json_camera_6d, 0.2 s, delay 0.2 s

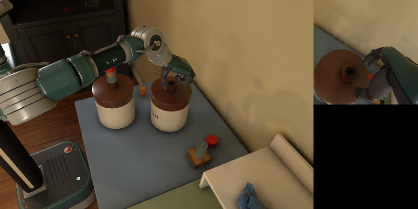R 65 -71 785, -1 69 73, 94 -24 24, 57, tips 15 10 124, 24 82 125, 6 83 125, -10 40 66, -22 39 59. Camera 1491, 1 -69 -72
{"arm": {"position": [0.065, -0.071, 0.785], "rotation": [-0.337, -0.687, 0.644, 0.941, -0.237, 0.240], "gripper": 0.057, "thumb": [0.015, 0.010, 0.124], "index": [0.024, 0.082, 0.125], "middle": [0.006, 0.083, 0.125], "ring": [-0.010, 0.040, 0.066], "little": [-0.022, 0.039, 0.059]}}

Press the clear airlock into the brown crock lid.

{"arm": {"position": [0.095, -0.024, 0.743], "rotation": [-0.337, -0.682, 0.649, 0.941, -0.234, 0.242], "gripper": 0.057, "thumb": [0.015, 0.010, 0.124], "index": [0.024, 0.083, 0.125], "middle": [0.006, 0.082, 0.125], "ring": [-0.010, 0.040, 0.066], "little": [-0.021, 0.039, 0.059]}}
